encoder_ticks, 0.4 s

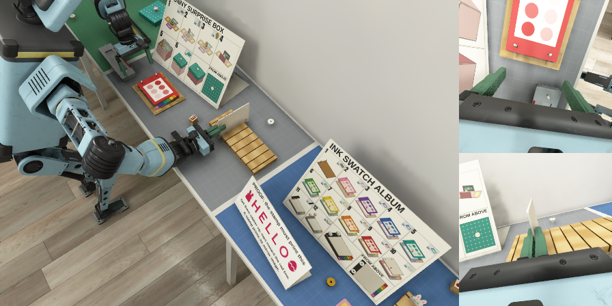R joints 56 102 -72 111 -76 -47 -14, 482 -568 71, 100 -2 0, -2 -100 0, 2. L joints 130 6 -98 104 -83 66 7, 392 -104 64, 0 -26 -97, -100 0 0, 110. Torso joints 380. Base. Camera 7 -1226 1168, 33 42 -84, 79 -61 0
2688,3209,1228,3307,1184,1517,1894,2,3522,2112,937,3227,1104,2804,2131,110,380,0,0,2048

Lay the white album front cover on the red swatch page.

2704,3282,1257,3360,1211,1554,1907,0,3522,2112,937,3228,1104,2804,2132,110,380,0,0,2048
